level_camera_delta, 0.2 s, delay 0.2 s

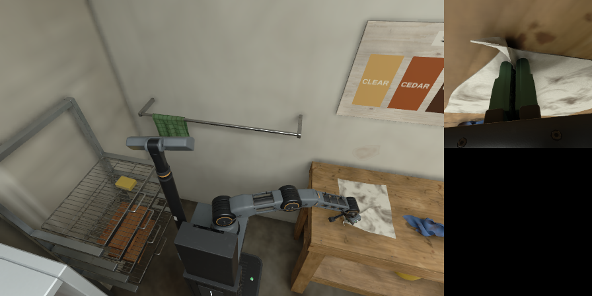R 649 1227 678, 35 93 15, -38 0 93, 2. Camera 2147, -4 69 72, 100 5 0

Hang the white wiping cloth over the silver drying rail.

R493469505500500500498
